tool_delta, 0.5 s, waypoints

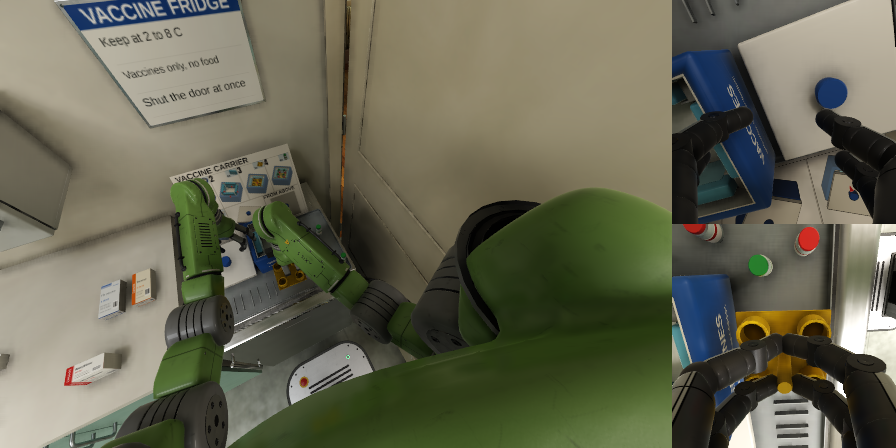R -145 682 302, 0 100 0, 41 0 -91, 0, tips 18 -6 144, 18 5 143, -18 11 145, -18 -11 145. L -354 675 371, 1 100 0, -100 1 -9, 47, tips 18 31 147, 18 -32 147, -18 -69 147, -18 51 147. Base. Camera 1656, 0 83 56, 100 0 0

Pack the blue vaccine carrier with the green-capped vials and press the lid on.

R499422448499500498500t500509495i500487493m500480490r500520490 L513545510500500614499i500499500m500500500r500501500 B500500500
